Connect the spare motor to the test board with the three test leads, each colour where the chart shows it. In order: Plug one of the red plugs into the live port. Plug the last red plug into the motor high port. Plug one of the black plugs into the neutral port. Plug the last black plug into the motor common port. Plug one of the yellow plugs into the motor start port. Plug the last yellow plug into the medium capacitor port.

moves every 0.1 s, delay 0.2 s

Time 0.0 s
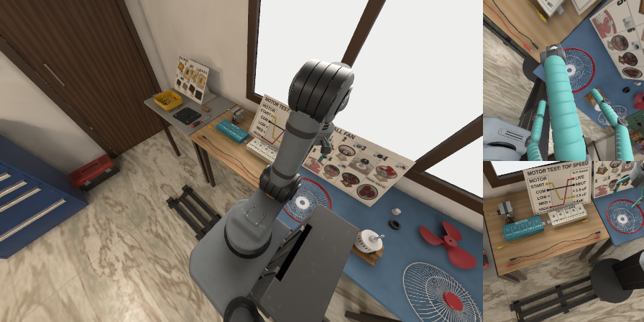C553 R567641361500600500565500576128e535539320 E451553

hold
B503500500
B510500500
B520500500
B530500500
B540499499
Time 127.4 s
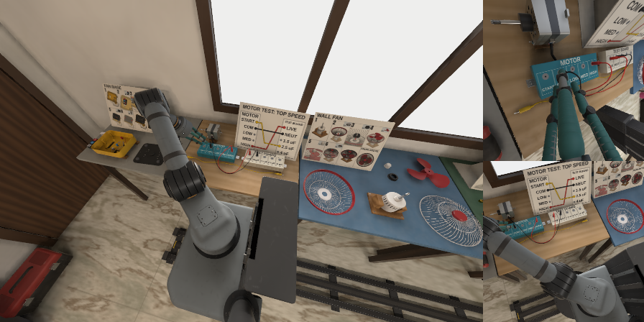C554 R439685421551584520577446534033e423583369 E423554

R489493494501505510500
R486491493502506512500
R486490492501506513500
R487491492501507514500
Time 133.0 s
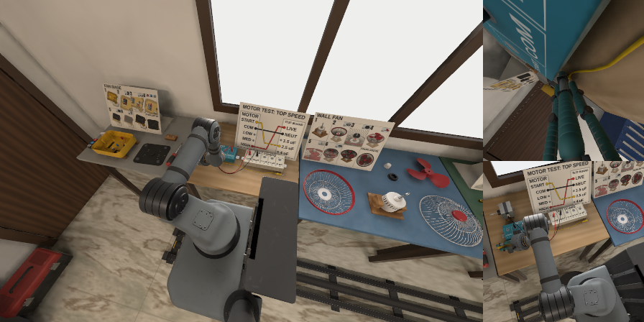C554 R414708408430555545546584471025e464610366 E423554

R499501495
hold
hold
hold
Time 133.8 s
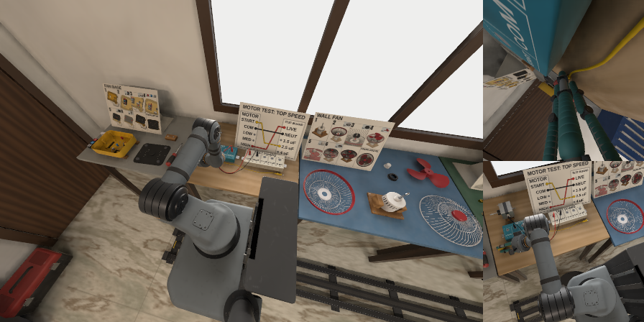C554 R414708406428555542548584473025e465610366 E423554

R502501502500487500500
R501502503500488500500
R500503502500491499500
R499504501500493499500
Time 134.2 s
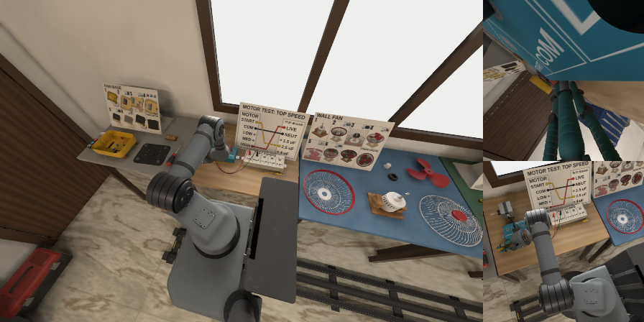C554 R415708407420554526552584483025e469612372 E423554

R499505500
R499505500500499500475
hold
R499505500
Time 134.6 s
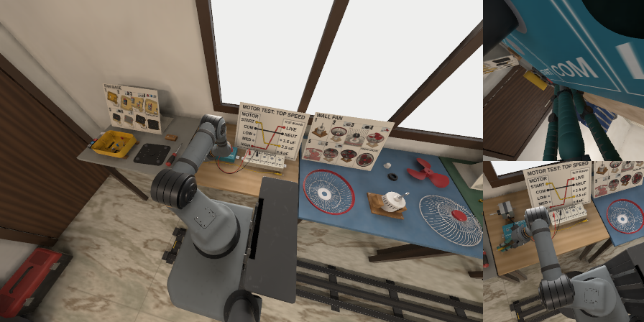C554 R415708407419554521552584486025e469612374 E423554

hold
hold
hold
hold
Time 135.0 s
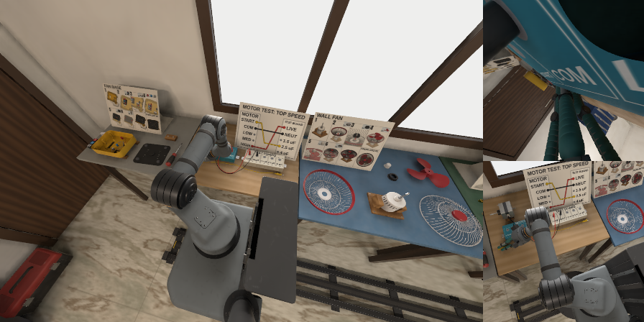C554 R415708407419554521552584486015e470613374 E423554

hold
hold
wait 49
R498500498500499498500
R498496497500498496500
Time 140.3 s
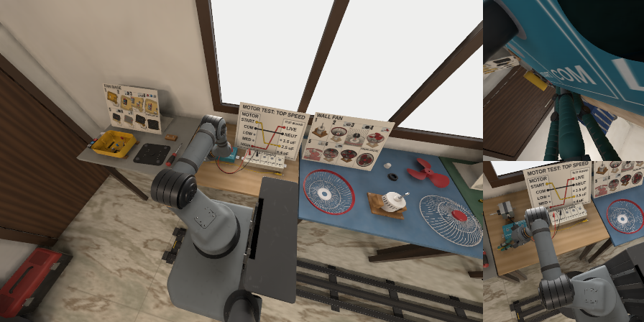C554 R415708407419554521553584486014e470613374 E423554

R498490497500498495500
R499486498501498494500
R499486499501497494500
R500488501501497493500
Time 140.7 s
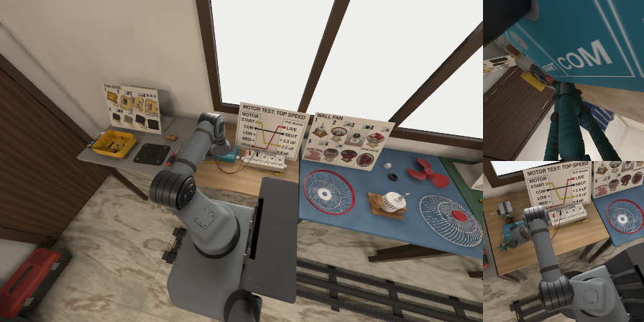C554 R415706406422559519558581488014e467605372 E423554

R500489501501497492500
R500490500501496492500
R500491499501496492500
R500492500501496492500
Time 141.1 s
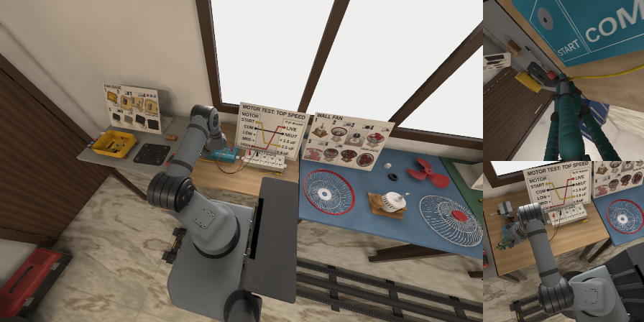C554 R415700406428567517567574492014e462596371 E423554

R500493501501497492500
R501494502501497492500
R501496501501497493500
R501498501501498495500
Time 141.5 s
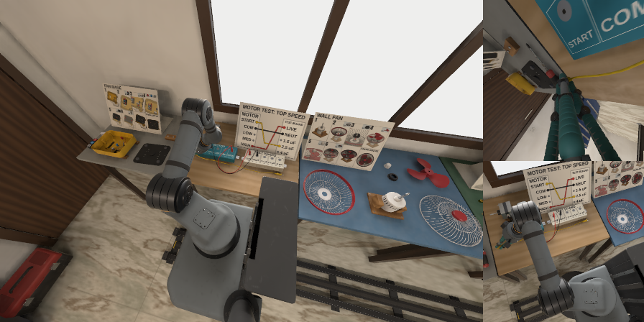C554 R415697406435574515575566497014e459590369 E423554

hold
hold
hold
hold
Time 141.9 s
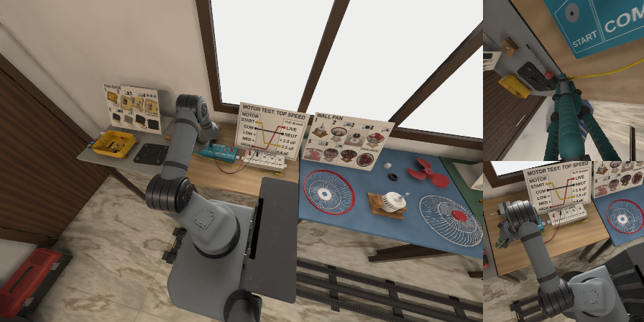C554 R415696407440579514579561500014e456587368 E423554

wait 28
R501498501501499497500
R501495501501498495500
R502493502501497492500
R503492503502496490500
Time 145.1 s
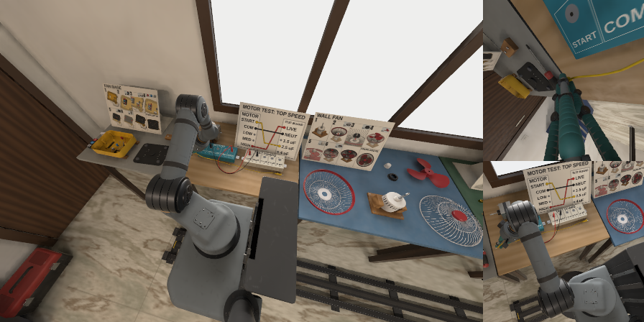C554 R415696407442580515581559501014e454585367 E423554

R504492504502496490500
R504492504502496489500
R504492505502496489500
R503492505502496489500
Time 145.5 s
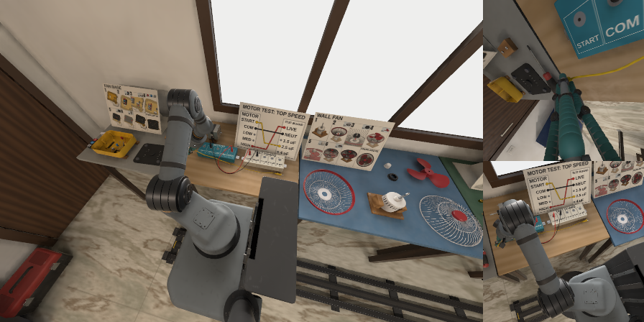C554 R417693408451586514587549506014e451580366 E423554

R504492505502496489500
R505492505503496489500
R505494505503496490500
R504495504502496490500
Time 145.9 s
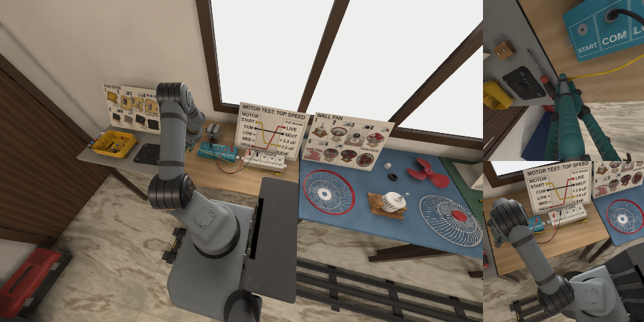C554 R418689410465593515593533513014e446574365 E423554

R504496505502496489500
R504496505502496489500
R505497505502496489500
R505497504502496489500
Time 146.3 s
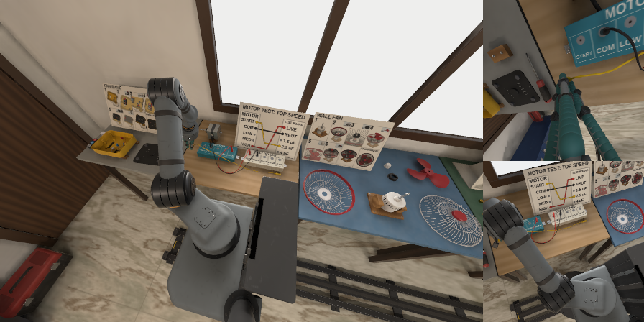C554 R420687413481597517596516521014e440569363 E423554

R506496504503496489500
R506496504503496489500
R506497504503496489500
R506498505502496489500
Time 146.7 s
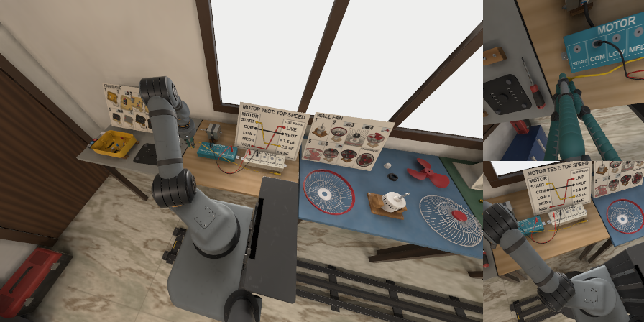C554 R422685414493598519596502527014e436569362 E423554

R506498506502497488500
R506497506503496488500
R507498505503496489500
R507498505503496489500
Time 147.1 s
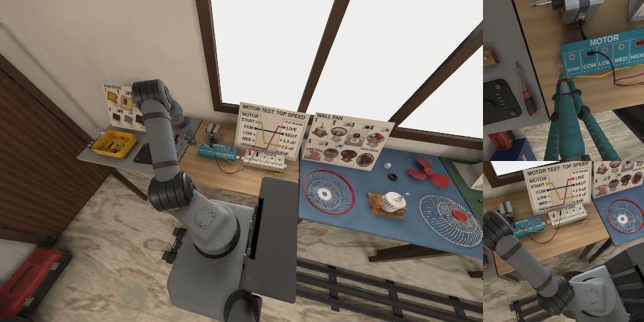C554 R425684417509597523593483533014e430571359 E423554

R507499506502496489500
R507500506502496489500
R507502507503496489500
R508503507503496489500
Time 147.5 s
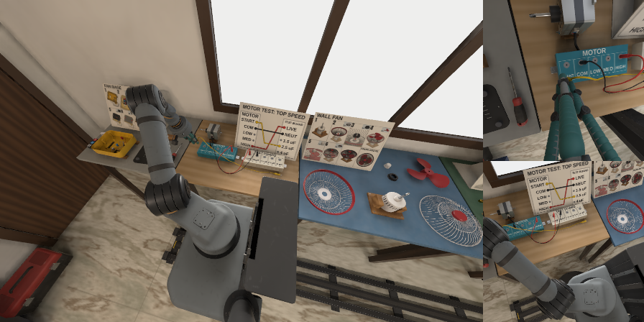C554 R428683419521594527588469537014e426574359 E423554

R508505508503496489500
R508508508503496489500
R507512506502497491500
R504513504502498494500
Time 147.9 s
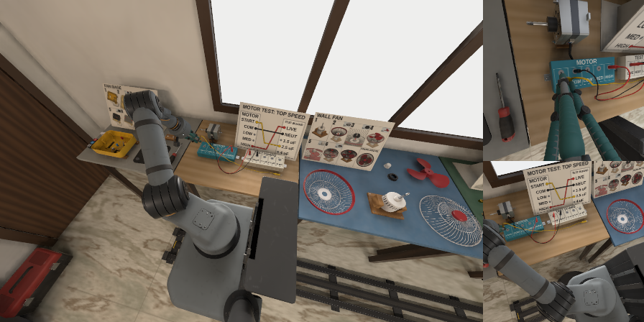C554 R431684423534588532579455541014e422579359 E423554

R502514503501499497500
R502513502
R501508501
hold
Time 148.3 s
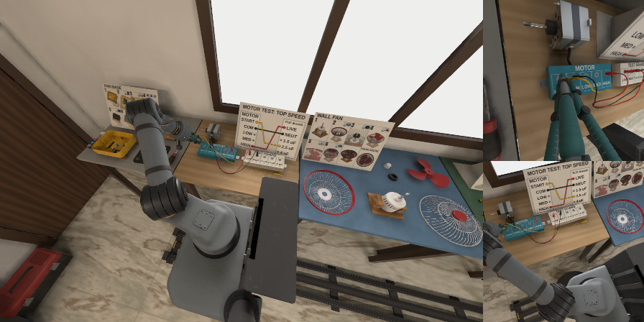C554 R433690425541584536573446542014e419586360 E423554

hold
R500500500
hold
hold
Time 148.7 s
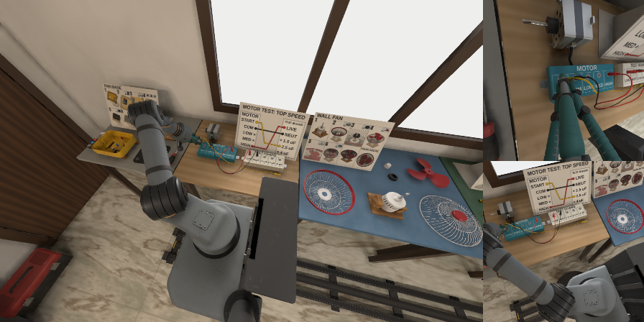C554 R433692425541584536573446542014e419588361 E423554

hold
hold
hold
hold
hold
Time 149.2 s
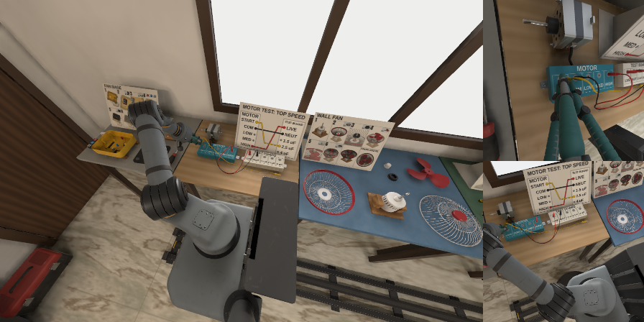C554 R433692425541584536573446542014e419588361 E423554

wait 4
R501502500
R502504499
R501504499
R500503499
R500502500
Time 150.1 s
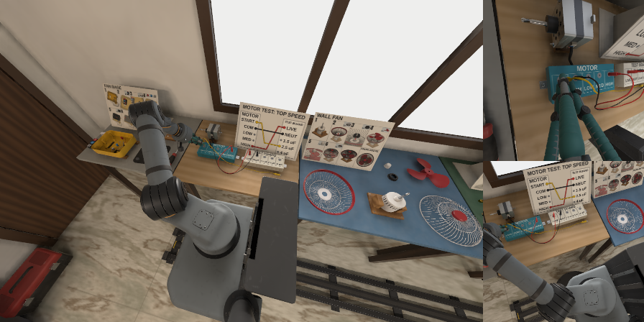C554 R434693425541584536573446542014e419589361 E423554

R500502501
R500503501
R500504500
hold
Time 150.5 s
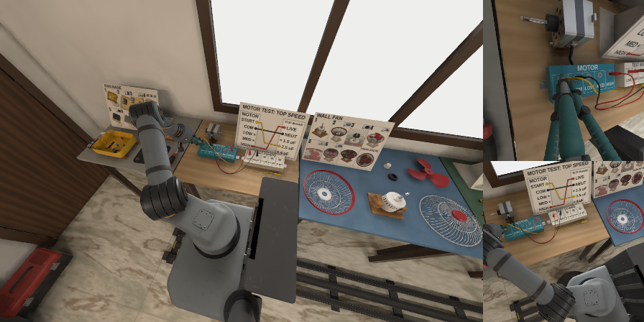C554 R434694425541584536573446542014e419589361 E423554

hold
hold
R500501501
hold
hold
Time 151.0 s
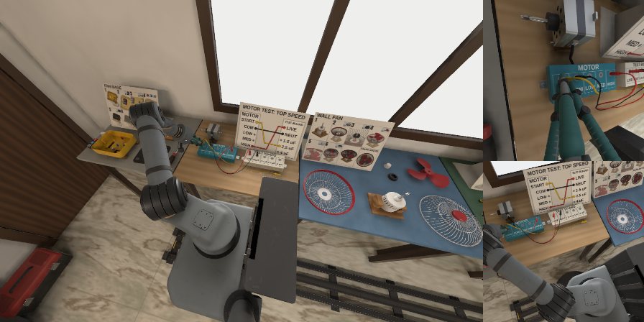C554 R434694425541584536573446542014e419590361 E423554

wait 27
R500502501
R500504501
R500505500
R500505500
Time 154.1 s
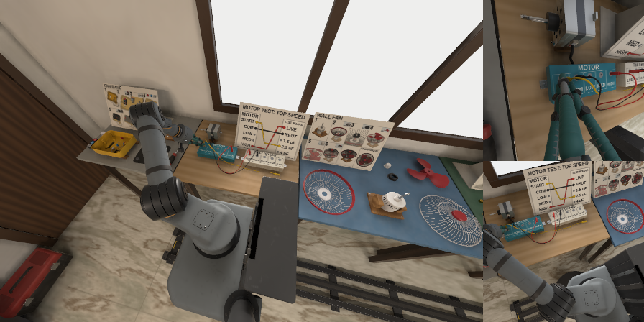C554 R434695425541584536573446542014e418590361 E423554

R500506500
R500507500
R500508500
R500508500
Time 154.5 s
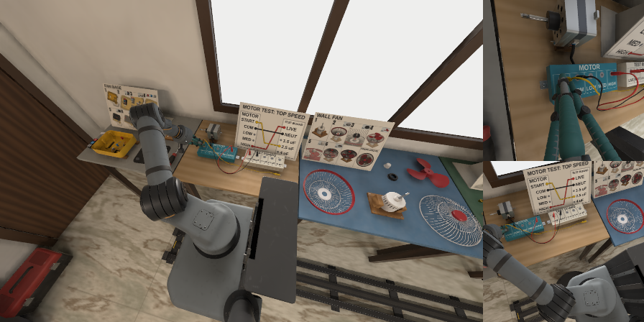C554 R434696425541583536573446542014e418591361 E423554

R500509500
hold
R501507500
hold
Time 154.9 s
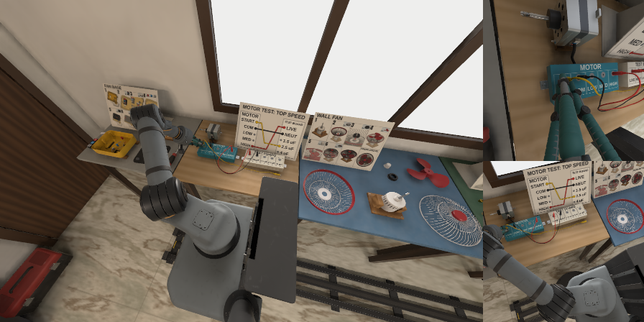C554 R434697425542583536573445542014e418592362 E423554

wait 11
R501505500
R501504500
R501502500
R501501501
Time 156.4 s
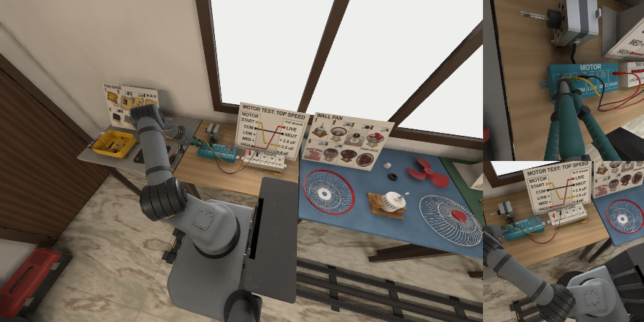C554 R434697425541583536573446542014e418592361 E423554

R501500501
R501499501
hold
hold
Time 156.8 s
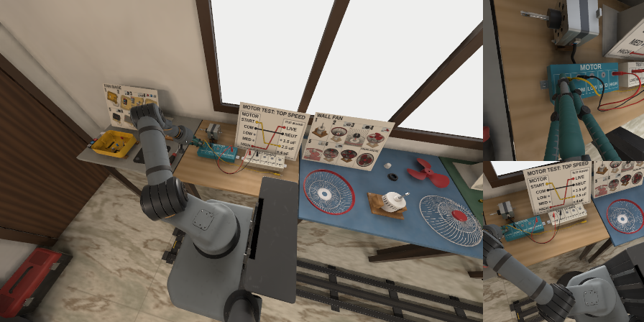C554 R434697425541584536573446542014e419591361 E423554

hold
hold
hold
hold
R501499500
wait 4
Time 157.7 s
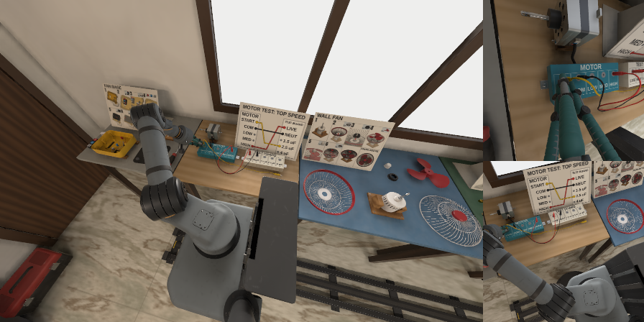C554 R434697424541584536573447543014e419591361 E423554

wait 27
R501499500500500499514
R501499500500500499508
hold
hold
R499500500500500500503
R498498499
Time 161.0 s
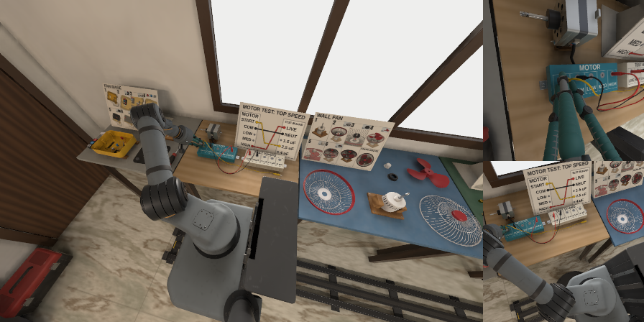C554 R434696425541584536573446542022e418591361 E423554

R497494498500500500510
R495488496
R493482494
R492478493
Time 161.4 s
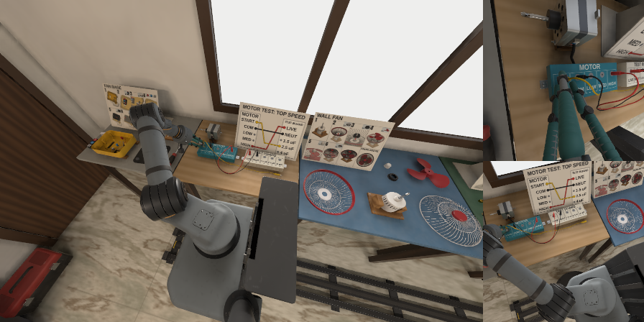C554 R433695424541584536573446542032e418589360 E423554

R491477493
R494485495
R498494498
hold
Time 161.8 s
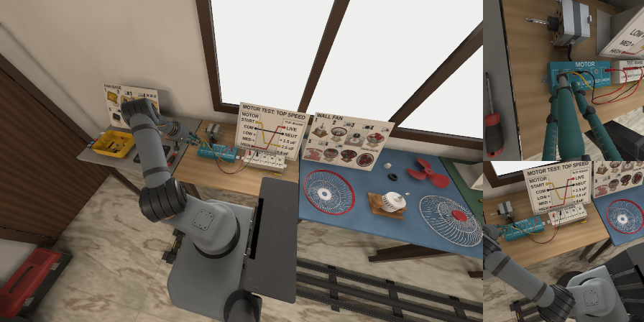C554 R429685421541584536573446543033e416582356 E423554

hold
R500489497
R500476494499499499500
R501465491498498497500
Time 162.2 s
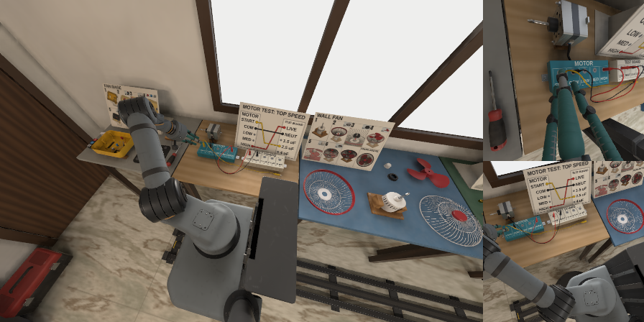C554 R430685421542584535573446543033e417581355 E423554

R503463489496498496500
R505472488496498495500
R510484486495498495500
R519491481495498494500
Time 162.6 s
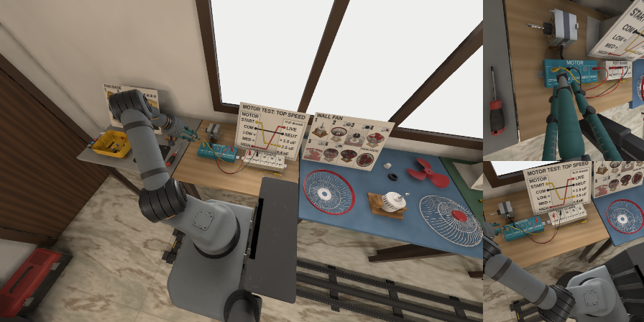C554 R430672417543583535570445546033e418572351 E423554

R529493477495498494500
R537494474495498494500
R542495473495498494500
R544497474495498494500
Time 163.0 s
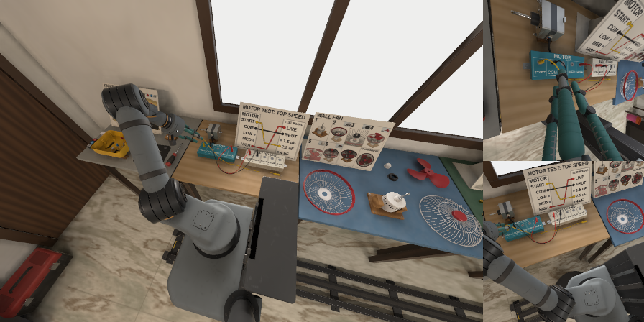C554 R440666408549582530563443553033e422564346 E423554

R543499475495498494500
R542500478495498494500
R540500480494497494500
R539502482494497494500
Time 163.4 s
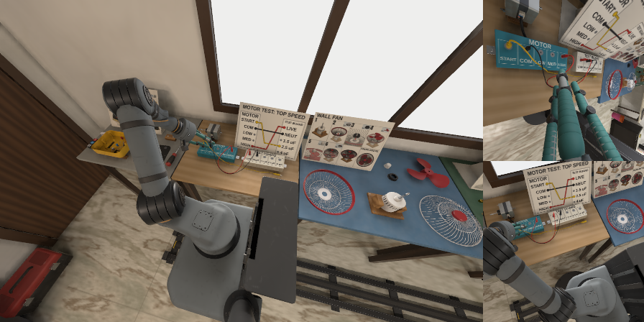C554 R459665397555579527555442559033e430559342 E423554

R539504482495498493500
R539504481495498493500
R539504481494497494500
R539505482494497494500
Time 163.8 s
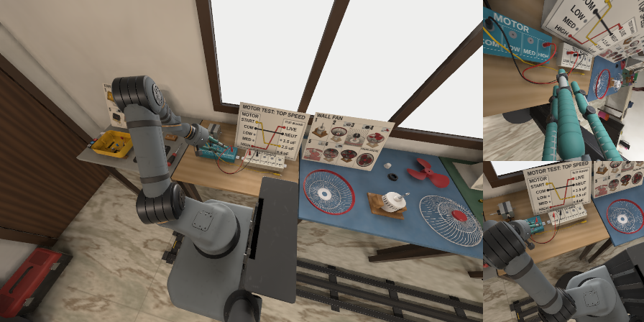C554 R476666389561576523547442566033e437559343 E423554

R539506483495497493492
R539507484495497493500
R540508485495497494500
R539508487495498494500
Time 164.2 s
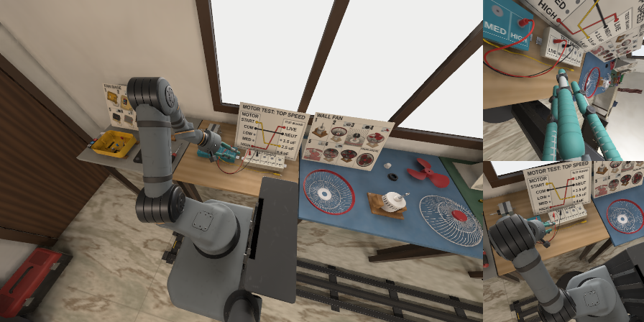C554 R491668383565573521540444572033e443560344 E423554

R537507487495498494500
R535508490495497493500
R535511492495497493500
R536515494495497493500
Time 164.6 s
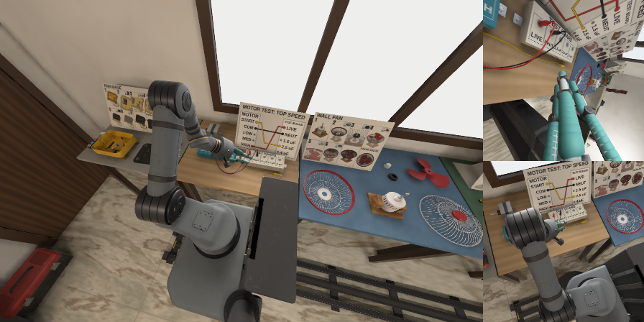C554 R510672376571568518531447579025e455566348 E423554

R537519494494497494500
R536523496494497494500
R535526498495496493500
R535527499495496493500
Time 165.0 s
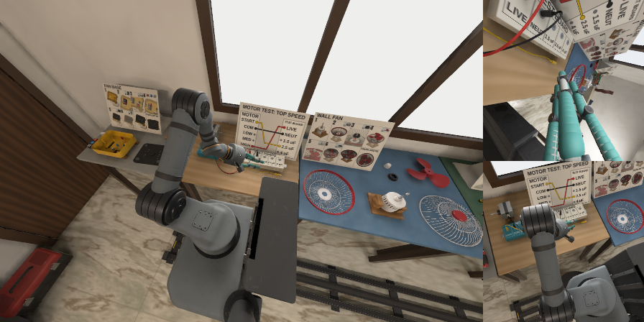C554 R526679373577562516522452585025e467577354 E423554

R535526499495497494500
R528522500496497495500
R520516501497498496500
R510508500
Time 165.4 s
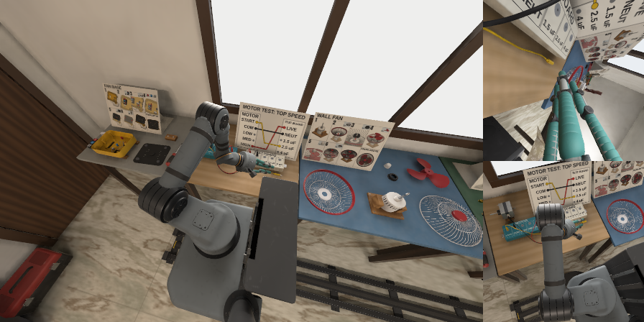C554 R541691373582556515514457589025e479592357 E423554

hold
hold
hold
R502503502
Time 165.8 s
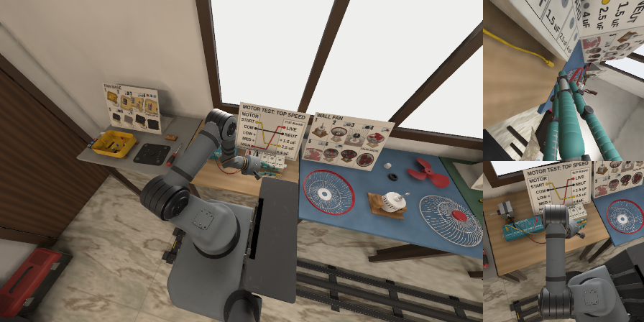C554 R545694373583554515511458590025e481595358 E423554

R506507504500499500500
R509510505
R511512505
R511514506
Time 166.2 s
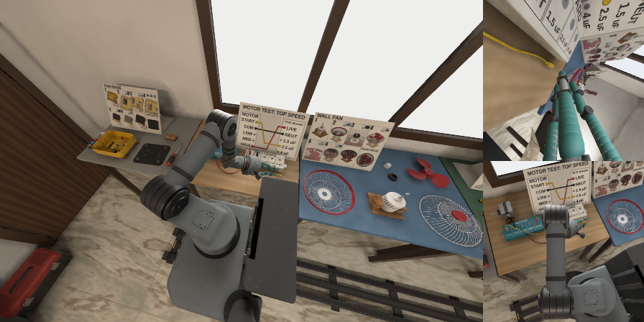C554 R546695374583554515511458590025e482596358 E423554

R509515505
R506513504
R504510503
R502506502
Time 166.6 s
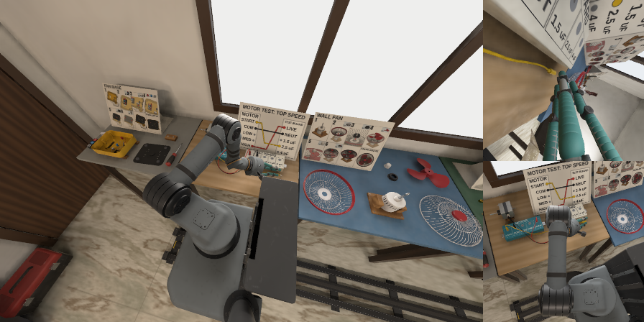C554 R551701376583554515511458590025e486603359 E423554

hold
hold
hold
R501501502
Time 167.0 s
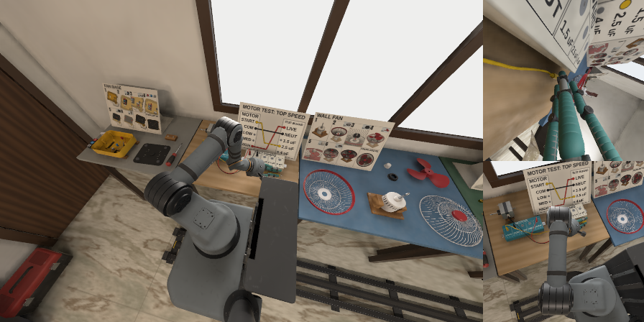C554 R552704377583554516510458590025e487605360 E423554

R501503503
R501505503
R500506502
R500507500
R500507499
